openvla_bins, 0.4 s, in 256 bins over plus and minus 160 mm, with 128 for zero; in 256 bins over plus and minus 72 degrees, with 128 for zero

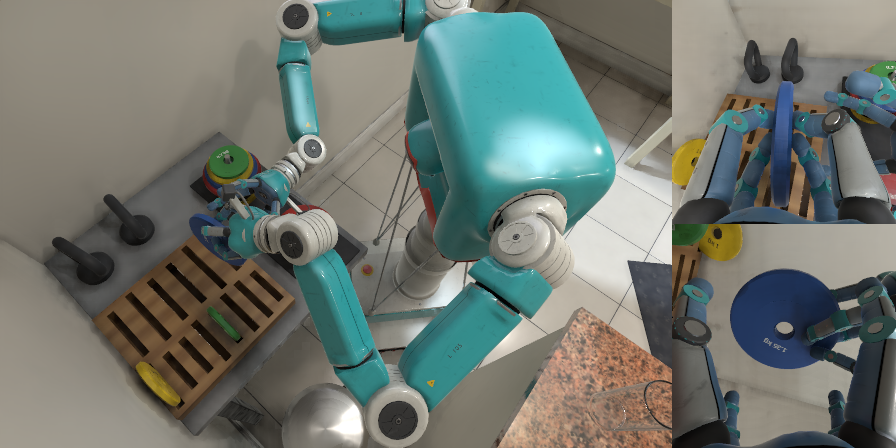R -189 -6 787, -59 67 -45, -18 -65 -74, 126, tips 0 -78 120, 78 0 120, 0 78 120, -78 0 120. L -210 11 729, -79 -3 61, 4 -100 -1, 17, tips 0 15 122, 15 0 122, 0 -16 122, -16 0 122. Base. Camera 1670, 2 -47 -88

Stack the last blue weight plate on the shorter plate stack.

113 142 121 126 121 125 255 128 128 128 128 128 128 128 128 128 128 128 128 128 128 128 128 128 128 4 128 128 128 128 128 128 128 128 128 128 128 128 128 128 128
